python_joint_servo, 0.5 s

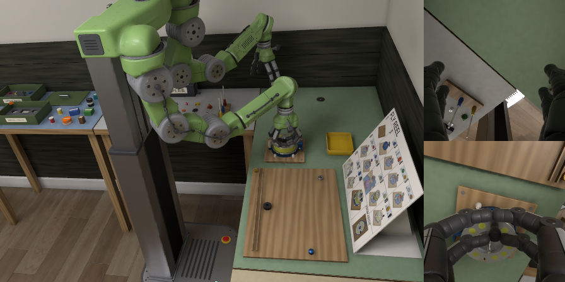R joints -40 10 36 62 127 139 -31, 447 107 81, -1 0 -100, -95 -30 1, 0, tips 19 -9 130, 18 5 130, -18 14 131, -18 -14 130. L joints 49 -27 91 52 116 153 -159, 333 485 179, 0 0 -100, 70 -71 0, 126, tips 18 74 147, 18 -74 147, -18 -74 147, -18 74 147. Torso joints 743. Base. Camera 538 -1178 1041, -24 78 -58, 97 21 -12
right.servo_j([-0.693, 0.176, 0.628, 1.083, 2.214, 2.426, -0.540])
right.gripper.move(0.000)
right.move_thumb(0.019, -0.009, 0.130)
right.move_index(0.018, 0.005, 0.130)
right.move_middle(-0.018, 0.014, 0.131)
right.move_ring(-0.018, -0.014, 0.130)
left.servo_j([0.852, -0.479, 1.582, 0.901, 2.018, 2.675, -2.770])
left.gripper.move(0.126)
left.move_thumb(0.018, 0.074, 0.147)
left.move_index(0.018, -0.074, 0.147)
left.move_middle(-0.018, -0.074, 0.147)
left.move_ring(-0.018, 0.074, 0.147)
torso.move(0.743)
base.move(0.000, 0.000, 0.000)

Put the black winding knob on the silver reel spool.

right.servo_j([-0.692, 0.177, 0.621, 1.085, 2.220, 2.415, -0.533])
right.gripper.move(0.004)
right.move_thumb(0.019, -0.014, 0.130)
right.move_index(0.018, 0.011, 0.130)
right.move_middle(-0.018, 0.015, 0.130)
right.move_ring(-0.018, -0.015, 0.129)
